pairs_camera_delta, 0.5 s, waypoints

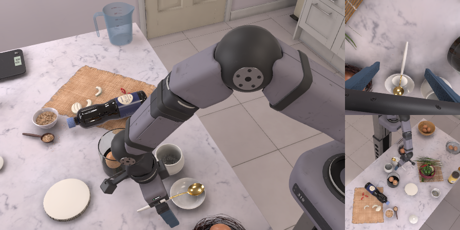R -22 223 854, 24 58 78, -36 -69 63, 128. Camera 809, 0 -68 -73

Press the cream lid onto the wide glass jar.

position x=-8 y=-19 z=-21 rotation rx=-0.5 ry=+0.2 rz=+2.1
